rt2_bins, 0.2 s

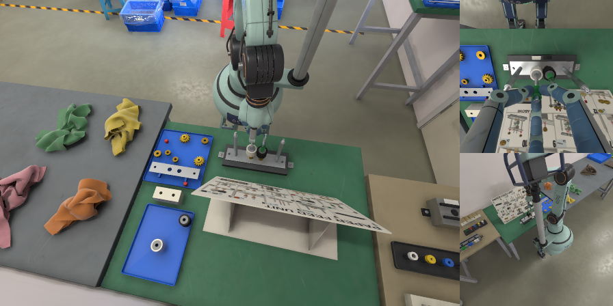R 257 63 939, 0 0 -100, 50 86 0, 11, tips 0 -13 146, 12 7 146, -12 7 146. Base. Camera 626 71 1484, -47 -11 -88, -18 98 -3

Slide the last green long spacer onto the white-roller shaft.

0 128 128 110 128 128 128 255 128 128 128 128 128 128 128 128 128 128 128 128
